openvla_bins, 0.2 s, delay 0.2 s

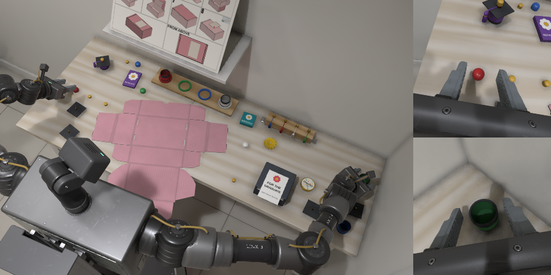R 593 154 1444, 68 -8 73, 52 75 -41, 62. L -571 -218 1583, 38 -25 89, 85 47 -23, 46. Camera 2138, 3 -49 -87

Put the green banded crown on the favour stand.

129 129 132 128 128 128 143 128 128 128 128 128 128 106
